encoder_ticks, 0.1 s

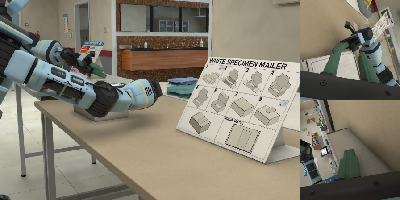R joints 92 13 -50 50 117 -81 6, 611 -5 53, -23 91 -34, 9 -33 -94, 0. L joints 130 55 -107 111 -52 11 10, 580 107 177, 45 -83 -33, -47 -53 70, 35. Torso joints 344. Base. Camera -129 -1355 331, 55 82 -17, 83 -55 0
3094,2196,1477,2613,3377,1128,2119,0,3530,2677,836,3307,1454,2176,2160,35,344,0,0,2048

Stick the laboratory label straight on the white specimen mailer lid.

3093,2196,1477,2613,3378,1128,2118,0,3480,2719,834,3295,1513,2033,2218,35,344,0,0,2048
